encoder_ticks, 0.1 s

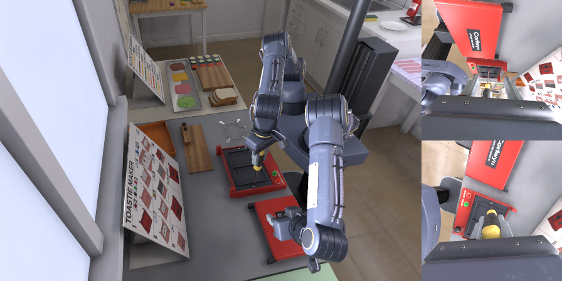R joints -53 66 10 51 -20 81 -52, 378 266 1014, 0 0 -100, 89 45 0, 29. L joints 24 42 -51 63 41 110 24, 388 484 1006, 0 -71 -71, 100 1 0, 56. Torso joints 524. Base. Camera 662 840 1691, -14 -71 -69, -98 20 -1
1446,2804,2167,2633,1822,2967,1458,29,2322,2527,1473,2769,2518,3300,2322,56,524,0,0,2048

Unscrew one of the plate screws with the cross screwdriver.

1447,2806,2168,2635,1821,2964,1454,0,2322,2528,1473,2768,2518,3301,2322,56,524,0,0,2048
